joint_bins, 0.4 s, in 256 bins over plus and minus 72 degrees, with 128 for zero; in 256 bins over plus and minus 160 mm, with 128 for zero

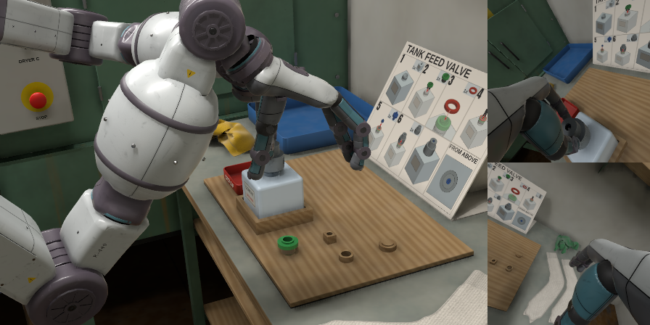R joints 38 -23 -10 128 -27 -111 -7, 601 -33 324, 1 0 -100, 100 0 1, 119, tips 21 -13 152, 30 130 154, 6 130 155. L joints 64 56 -60 114 34 -111 117, 629 366 177, 1 -2 -100, -30 -96 1, 18, tips 22 -30 153, 23 -82 155, 9 -55 79. Torso joints 520. Base. Camera 388 -864 732, 13 89 -43, 98 -18 -7

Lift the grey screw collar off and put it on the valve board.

128 128 128 128 128 128 128 255 128 128 128 128 128 128 128 128 128 131 127 127 127 131 124 134 6 128 129 128 127 126 129 128 127 127 128 128 128 128
